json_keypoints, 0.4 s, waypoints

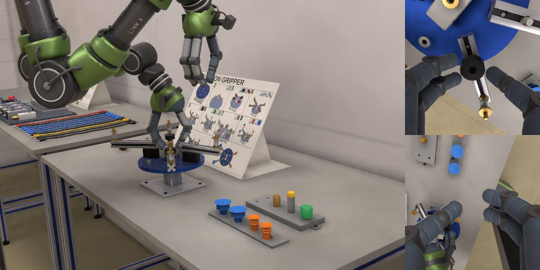R 424 -347 346, 0 1 -100, -82 -57 0, 23, tips 0 -20 145, 12 20 147, -12 20 146. L 402 -110 147, -1 0 -100, 81 -59 0, 28, tips 0 24 145, 12 -24 147, -12 -19 146. Base. Camera 76 -1347 490, 31 92 -25, 94 -33 -5
{"right": {"points": [424.2, -347.7, 465.8, 441.7, -334.9, 345.8, 406.5, -359.3, 345.8], "thumb": [0.0, -20.4, 145.1], "index": [11.5, 19.5, 146.8], "middle": [-11.5, 19.6, 146.5]}, "left": {"points": [403.1, -109.7, 267.0, 421.7, -124.3, 146.9, 382.7, -95.7, 147.1], "thumb": [0.0, 23.9, 144.7], "index": [11.5, -24.0, 146.9], "middle": [-11.5, -19.3, 146.2]}, "base": [0.0, 0.0, 0.000]}

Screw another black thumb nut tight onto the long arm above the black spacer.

{"right": {"points": [423.5, -348.3, 465.8, 441.1, -335.5, 345.8, 405.7, -360.0, 345.7], "thumb": [0.0, -20.6, 145.2], "index": [11.5, 20.0, 146.7], "middle": [-11.5, 19.3, 146.9]}, "left": {"points": [395.3, -22.4, 293.7, 422.5, -25.4, 173.5, 366.2, -18.6, 173.9], "thumb": [0.0, 26.7, 145.8], "index": [11.5, -26.3, 146.8], "middle": [-11.5, -26.9, 147.0]}, "base": [-0.2, -0.1, 0.000]}
